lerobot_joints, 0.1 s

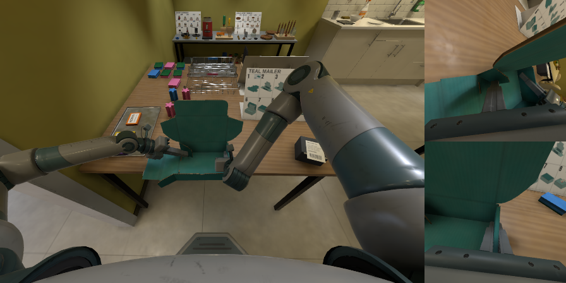R joints 94 6 -142 131 -160 93 -33, 542 -76 810, 79 0 -62, 1 -100 0, 9. L joints 58 59 -84 118 80 -32 57, 534 136 820, 24 -71 -66, -1 -68 73, 0. Torso joints 681. Base. Head 0 50. Camera 131 2 1402, 64 0 -77, 0 -100 0
{"right_j1.pos": 93.6, "right_j2.pos": 6.4, "right_j3.pos": -142.1, "right_j4.pos": 131.2, "right_j5.pos": -160.3, "right_j6.pos": 93.2, "right_j7.pos": -32.5, "right_grip.pos": 7, "left_j1.pos": 58.0, "left_j2.pos": 59.1, "left_j3.pos": -83.6, "left_j4.pos": 118.4, "left_j5.pos": 80.2, "left_j6.pos": -31.8, "left_j7.pos": 57.3, "left_grip.pos": 0, "t1.pos": 681.2, "forward.pos": 0.0, "left.pos": 0.0, "turn_left.pos": 0.0, "pan.pos": -0.1, "tilt.pos": 50.0}

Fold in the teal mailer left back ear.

{"right_j1.pos": 93.4, "right_j2.pos": 6.3, "right_j3.pos": -142.2, "right_j4.pos": 130.9, "right_j5.pos": -160.4, "right_j6.pos": 93.2, "right_j7.pos": -32.5, "right_grip.pos": 0, "left_j1.pos": 57.4, "left_j2.pos": 57.2, "left_j3.pos": -82.8, "left_j4.pos": 118.0, "left_j5.pos": 73.6, "left_j6.pos": -31.8, "left_j7.pos": 62.8, "left_grip.pos": 0, "t1.pos": 680.9, "forward.pos": 0.0, "left.pos": 0.0, "turn_left.pos": 0.0, "pan.pos": -0.1, "tilt.pos": 50.0}
